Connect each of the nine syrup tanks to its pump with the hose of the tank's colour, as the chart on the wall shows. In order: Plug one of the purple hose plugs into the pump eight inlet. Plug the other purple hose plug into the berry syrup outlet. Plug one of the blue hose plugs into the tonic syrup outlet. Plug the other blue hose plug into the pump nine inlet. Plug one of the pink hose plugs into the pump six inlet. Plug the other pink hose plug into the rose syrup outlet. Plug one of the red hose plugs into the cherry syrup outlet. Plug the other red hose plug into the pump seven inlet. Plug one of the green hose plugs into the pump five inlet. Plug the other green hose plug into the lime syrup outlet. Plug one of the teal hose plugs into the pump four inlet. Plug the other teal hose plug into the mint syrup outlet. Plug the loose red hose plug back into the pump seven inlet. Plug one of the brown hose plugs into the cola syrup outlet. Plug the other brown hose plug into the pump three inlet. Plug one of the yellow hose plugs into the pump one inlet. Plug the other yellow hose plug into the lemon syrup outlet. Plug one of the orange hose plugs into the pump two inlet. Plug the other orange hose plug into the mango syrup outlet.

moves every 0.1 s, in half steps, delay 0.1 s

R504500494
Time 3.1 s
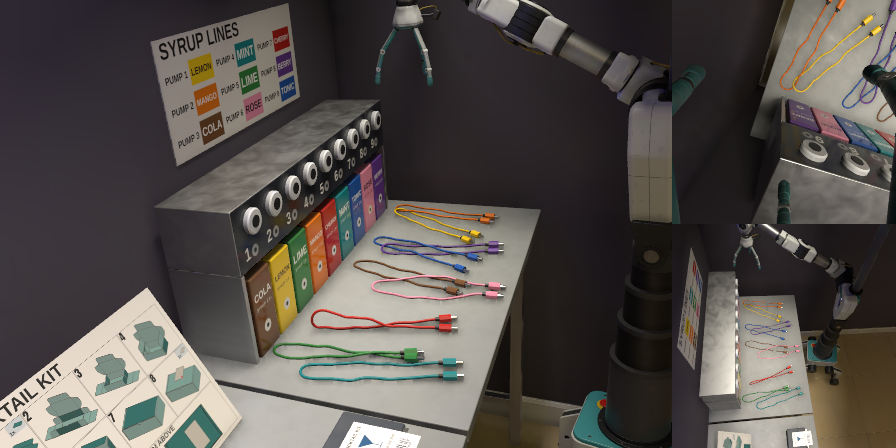C524 R548597722500600500445500417175t500404700i583548700m417548700e619561676

R505498486t500506500i495497500m505497500
R508498472t500512500i490494500m510494500
R510498466t500512500i490494500m510494500e480476425
R510498468t500511500i491495500m509495500e487480443
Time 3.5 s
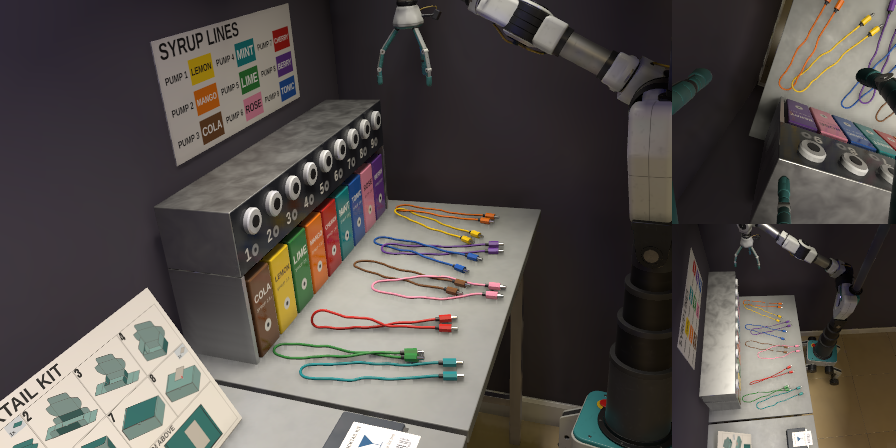C524 R548598721500600499445499417160t500413700i575543700m425543700e619560673

Rt500511500i490495500m510495500e497490478
Rt500511500i491495500m509495500
Rt500511500i491495500m509495500
Rt500511500i491494500m509494500
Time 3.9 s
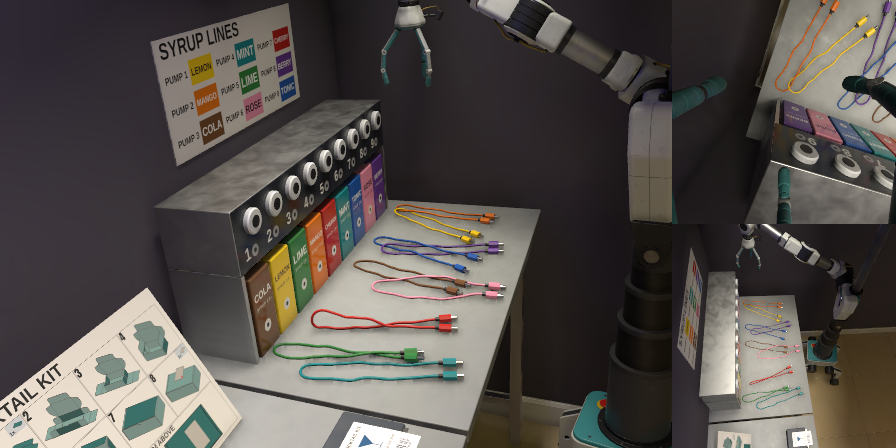C524 R549598719500600499445500417133t500428700i563537700m437537700e617557664

Rt500511500i491494500m509494500
Rt500511500i490494500m510494500
Rt500511500i490495500m510495500
R502498492t500511500i490495500m510495500
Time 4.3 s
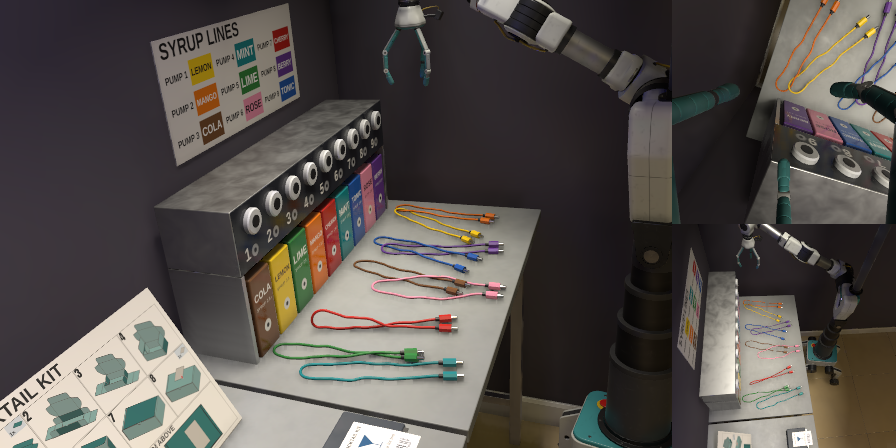C524 R549598719500600499445500417105t500442700i551529700m449529700e617557664

R505498490t500512500i490494500m510494500
Rt500512500i490494500m510494500
Rt500512500i490494500m510494500
Rt500512500i490494500m510494500
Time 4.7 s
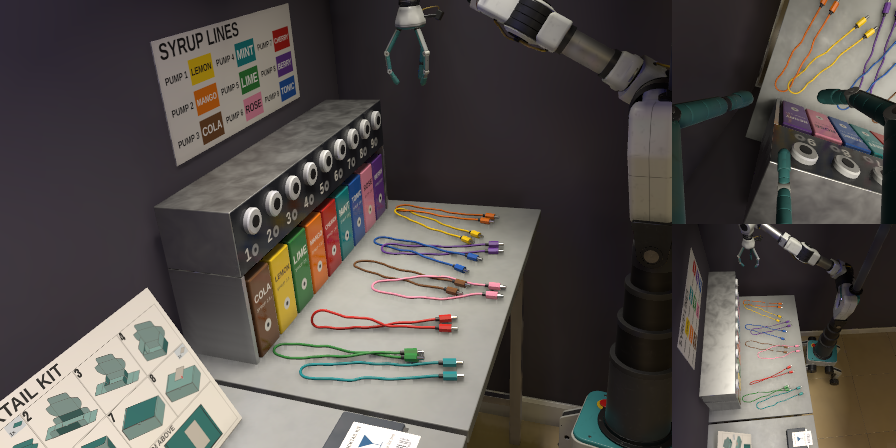C524 R549598718500600499445500417075t500458700i539522700m461522700e617556663

R502498496t500512500i489494500m511494500
Rt500513500i489494500m511494500
Rt500511500i489494500m511494500
Rt500506500i495497500m505497500
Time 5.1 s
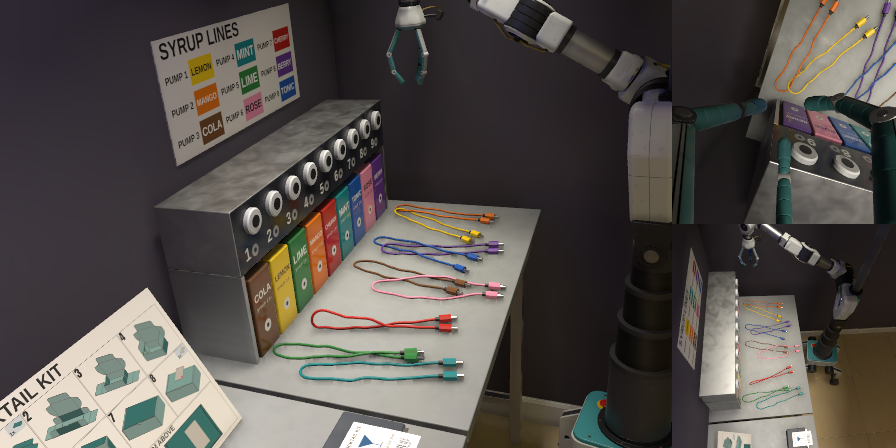C524 R549598718500600499445500417043t500475700i525515700m475515700e617556663

Rt500503500i495497500m505497500
Rt500506498i493496498m507496498
Rt500501500i499499500m501499500 B499505502
Rt500499500i499500500m501500500 B496514505
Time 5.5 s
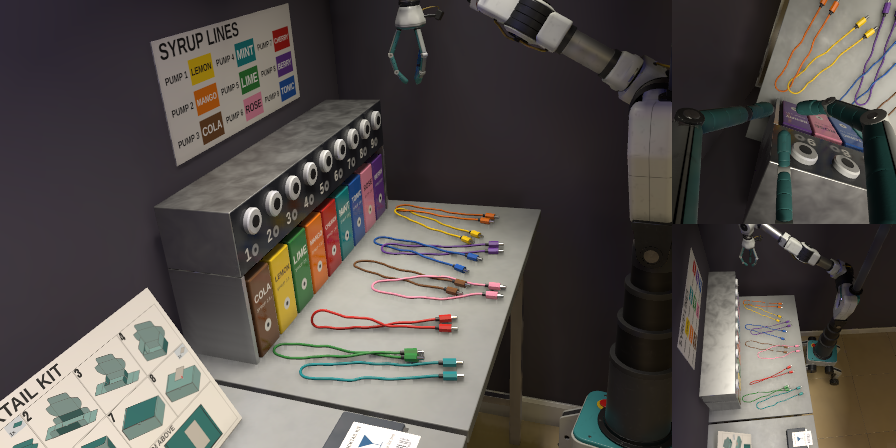C524 R549598718500600499445500417026t500482699i517510699m483510699e617556663

B492527509
B488539514
B485549517
B483556520
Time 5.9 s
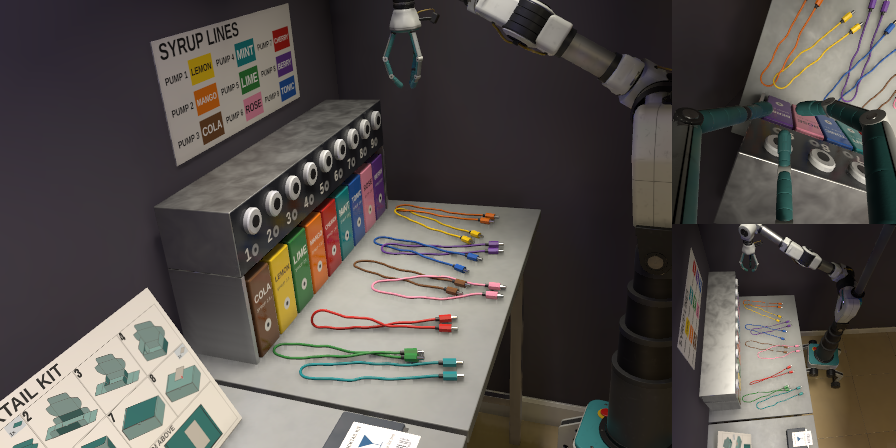C524 R542598703500600499447499415029t500479699i518511699m482511699e612557651

B481561522
B480563523
B480562523
B482559522
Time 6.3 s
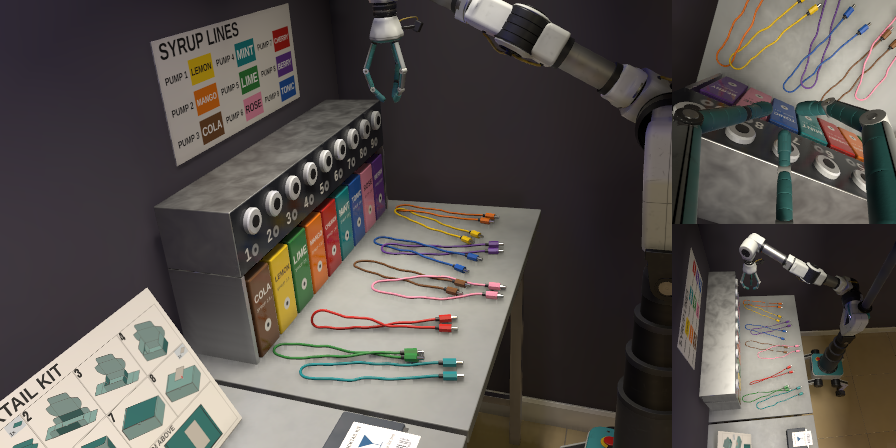C524 R529597671501600500452500412029t500479699i518511699m482511699e601557622

B483555520
B485548518
B488538514
B492527510
